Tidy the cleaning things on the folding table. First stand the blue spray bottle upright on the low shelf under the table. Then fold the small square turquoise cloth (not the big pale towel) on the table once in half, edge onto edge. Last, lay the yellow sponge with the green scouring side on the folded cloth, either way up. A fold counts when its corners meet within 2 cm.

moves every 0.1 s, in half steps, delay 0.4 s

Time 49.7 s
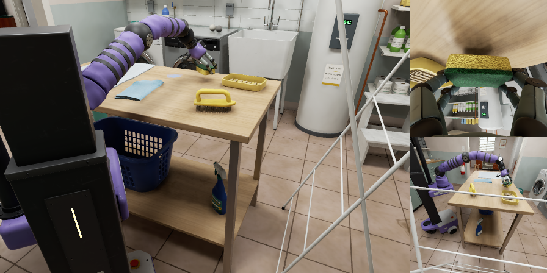C530 R498589590549580535442500582085t519449646i518550646m482547647r482453646e439536491

R409496449497532501500t500504500i500495501
R409498449500534500500
R407498450500534500500t500503500m500498500
R407496450499534502500i500496500m500499500
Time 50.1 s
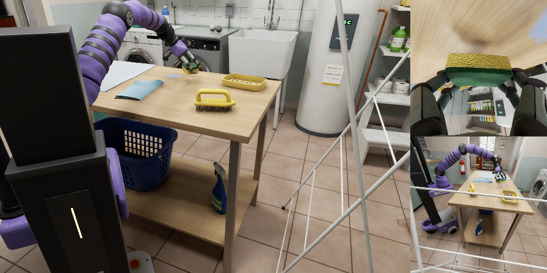C530 R479586579556580523463499593084t519450646i518550646m482546647r482454646e424521485

R408496448499532502500
R408496448497532501500i500497500r500501500
R408498451498534499500e464496495
R414506453500532500500
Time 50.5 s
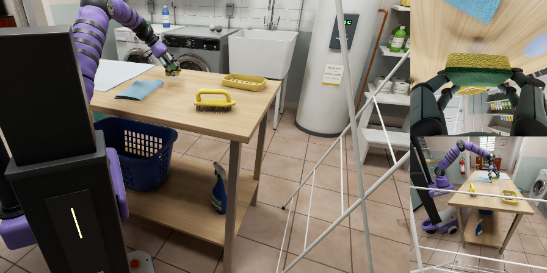C530 R458586567560580509487499599082t519451646i518549647m482545647r482455646e411514482

R422514455499528502500
R435524464499522502500t500502500
R452538475499518502500
R469540482500512500500
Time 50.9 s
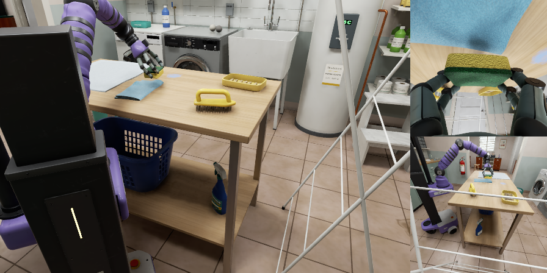C530 R438585555560580493512500599082t519451646i518549646m482545647r482455646e401512480

R483536489498506499500
R491526495
R498516499499502502500
R500506500
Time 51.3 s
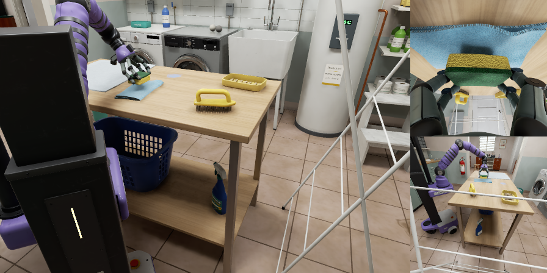C530 R423591547557580483529500596083t519450646i518549646m482545647r482455646e395512480

hold
hold
hold
hold
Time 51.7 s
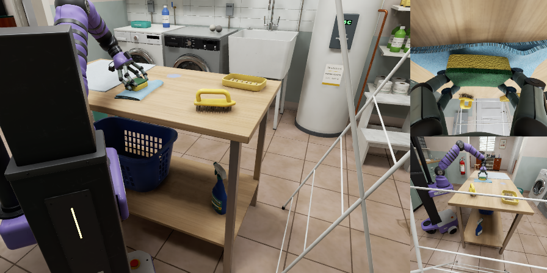C530 R421597545557580480532500595083t519450646i518549646m482545647r482455646e394514482

Rt500499501i500500501m500503501r500497501
Rt500494501i500506501m500509501r500491501
Rt500491500i500509500m500513500r500487500
Ri500508499
Ri500505499
Ri500502500
hold
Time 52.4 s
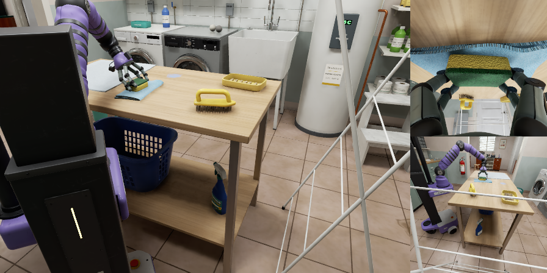C530 R421597546557580480533501595089t519447647i518552647m482549647r482450647e394514482

hold
hold
Rt500498500i500502500m500502500r500498500
R501492498t500492500i500507500m500508500r500492500
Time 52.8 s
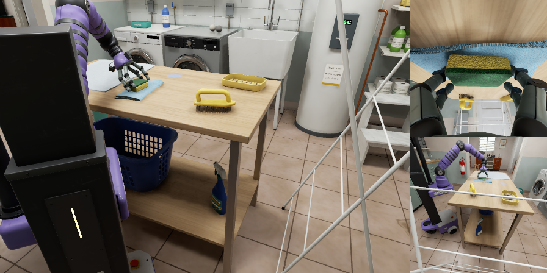C530 R421597546557580480533501595103t519441646i518560646m482559647r482441647e394514482

R501484498i500507500m500508500r500492500
R501470498502500501500
R498456499503500504500t500501500i500500499m500500499r500499500
R498442495503500508500t500496500i500504500m500504500r500496500
R498434490504500513500t500493500i500507500m500507500r500493500
R497428485507500522500
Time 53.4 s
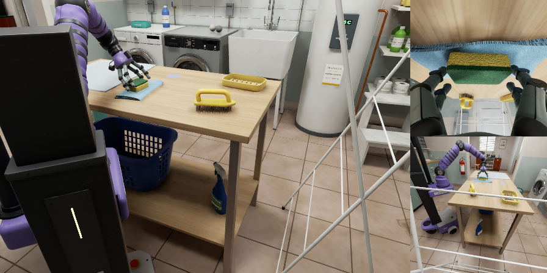C530 R421595545557580480532501595116t519434646i518566647m482566647r482434647e394514481

R497426480509500527500i500503500
R497432480510500525500
R497442485509500522500
R497460489505500516500
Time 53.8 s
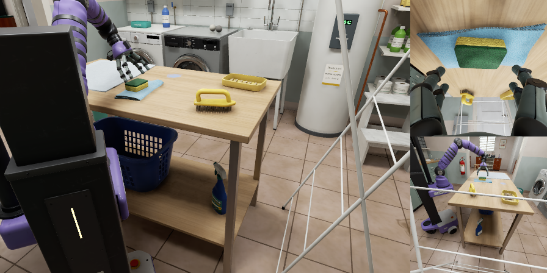C530 R420584544552584482532500595126t519429646i518571646m482571647r482429646e396508476

R499474493503500511500
R499488497
hold
hold
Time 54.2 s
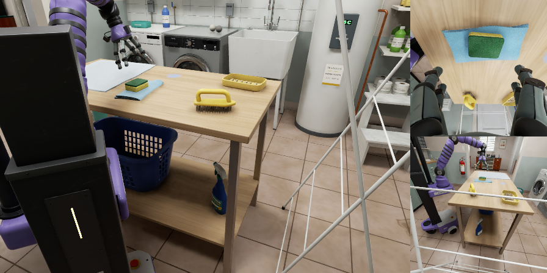C530 R419569541535593489532500595126t519426646i518574646m482574647r482426646e402500465

hold
hold
hold
hold
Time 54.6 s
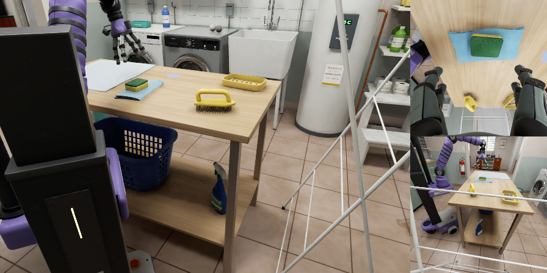C530 R418566540530595490532500595126t519426646i518574646m482574647r482426646e403499463

hold
hold
hold
hold
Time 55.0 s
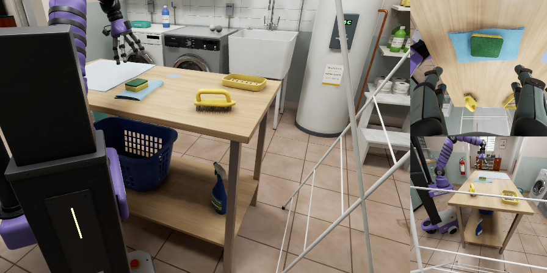C530 R418566540530595490532500595126t519426646i518574646m482574647r482426646e403499463

hold
hold
hold
hold
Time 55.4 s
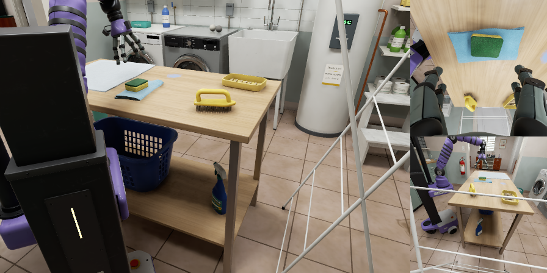C530 R418566540530595490532500595126t519426646i518574646m482574647r482426646e403499463

done
